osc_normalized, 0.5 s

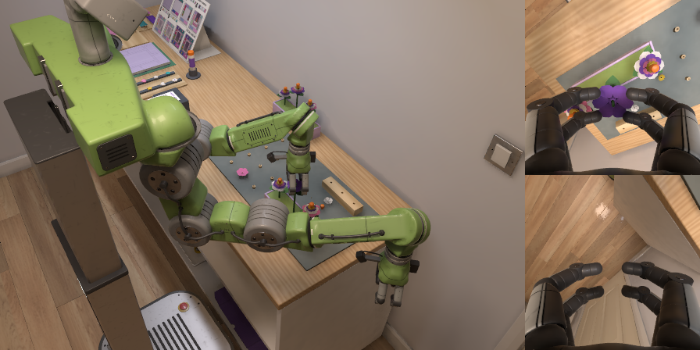R 444 -554 165, 0 0 -100, 72 69 0, 24, tips 19 -20 130, 18 20 131, -18 20 130, -18 -20 130. L 481 -142 177, 0 0 -100, 53 85 0, 31, tips 18 24 130, 18 -23 130, -18 -22 130, -18 23 130. Base. Camera -178 -898 1180, 42 59 -69, 82 -57 0

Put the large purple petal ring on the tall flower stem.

[0.000, 0.000, 0.000, 0.000, 0.000, 0.000, 0.62, 0.000, 0.000, 0.000, 0.000, 0.000, 0.000, 0.000, 0.000, 0.000, 0.000, 0.000, 0.000, -0.002, -0.001, -0.033, 0.000, 0.000, 0.000, 0.74, 0.000, 0.000, 0.000, 0.000, 0.000, 0.000, 0.000, 0.000, 0.000, 0.000, 0.000, 0.000, 0.000, 0.000, 0.000]
